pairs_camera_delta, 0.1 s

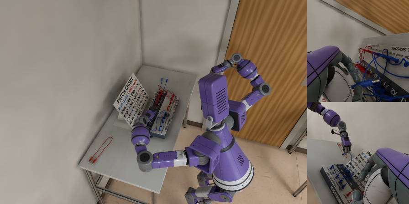R 438 -160 1649, -25 74 63, -93 -1 -36, 10, tips 17 29 107, 18 65 107, 6 43 75, -10 41 66. L -39 122 1688, -17 24 96, -66 69 -29, 1, tips 18 -34 107, 20 -56 109, 7 -45 63, -10 -43 56. Base. Camera 1466, -1 -71 -70

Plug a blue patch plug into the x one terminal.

R: grip=+1 thumb thumb_x=+0 thumb_y=+0 thumb_z=+0 index index_x=+0 index_y=+0 index_z=+0 middle middle_x=-1 middle_y=+0 middle_z=+0 ring ring_x=+0 ring_y=+0 ring_z=+0 | L: position x=-12 y=-12 z=+18 rotation rx=+9.2 ry=-5.4 rz=+15.4 grip=-1 thumb thumb_x=+1 thumb_y=-10 thumb_z=-5 index index_x=+1 index_y=+10 index_z=-6 middle middle_x=+0 middle_y=+0 middle_z=+0 ring ring_x=+0 ring_y=+0 ring_z=+0 | base forward=+0 left=+0 turn_left=+0.0
